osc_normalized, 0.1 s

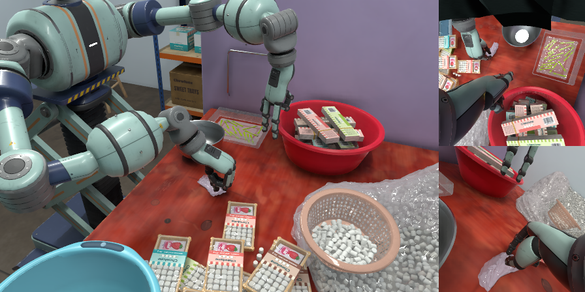R 565 -134 16, 1 0 -100, 99 16 1, 0, tips 15 37 125, 21 55 125, 6 35 74, -10 32 70. L 691 62 185, 49 56 -67, 37 56 74, 0, tips 55 -103 75, 27 -144 97, 5 -41 64, -18 -145 97. Camera 816 -736 575, -32 77 -55, 92 39 0

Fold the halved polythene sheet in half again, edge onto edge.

[0.000, 0.000, 0.000, 0.000, 0.000, 0.000, 1.00, 0.001, 0.002, -0.006, 0.000, 0.000, 0.000, 0.000, 0.000, 0.000, 0.000, 0.000, 0.000, 0.000, 0.000, 0.000, 0.000, 0.000, 0.000, 1.00, 0.000, 0.000, 0.000, 0.000, 0.000, 0.000, 0.000, 0.000, 0.000, 0.000, 0.000, 0.000]
